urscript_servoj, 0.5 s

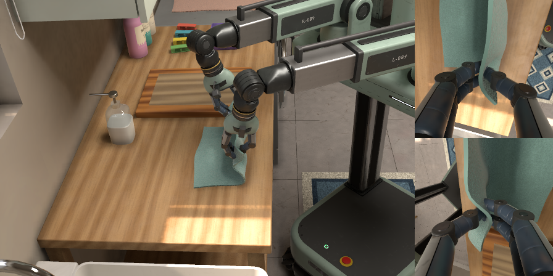R joints 8 95 89 10 -109 35, 502 -198 122, -23 20 -95, 71 -63 -31, 0, tips 0 -5 145, 12 4 147, -12 4 147. L joints -18 93 151 12 -87 -23, 608 -67 106, 4 -23 -97, -76 63 -18, 0, tips 0 7 146, 12 -3 147, -12 -5 147. Torso joints 682. Camera 1302 800 1051, -45 -64 -62, -77 63 -9
servoj([0.1408, 1.6567, 0.089, 0.1747, -1.9094, 0.6174]) # right
rq_move(255) # right
set_thumb([0.000, -0.005, 0.145]) # right
set_index([0.012, 0.004, 0.147]) # right
set_middle([-0.012, 0.004, 0.147]) # right
servoj([-0.3101, 1.6265, 0.151, 0.2165, -1.5139, -0.3997]) # left
rq_move(255) # left
set_thumb([0.000, 0.007, 0.146]) # left
set_index([0.012, -0.003, 0.147]) # left
set_middle([-0.012, -0.005, 0.147]) # left
set_torso([0.682])

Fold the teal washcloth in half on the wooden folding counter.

servoj([0.2510, 1.5353, 0.162, 0.2225, -1.9135, 0.5442]) # right
set_thumb([0.000, 0.024, 0.126]) # right
set_index([0.012, -0.019, 0.133]) # right
set_middle([-0.012, -0.019, 0.134]) # right
servoj([-0.4026, 1.5629, 0.237, 0.0847, -1.5704, -0.3645]) # left
set_thumb([0.000, -0.025, 0.125]) # left
set_index([0.012, 0.021, 0.132]) # left
set_middle([-0.012, 0.020, 0.133]) # left
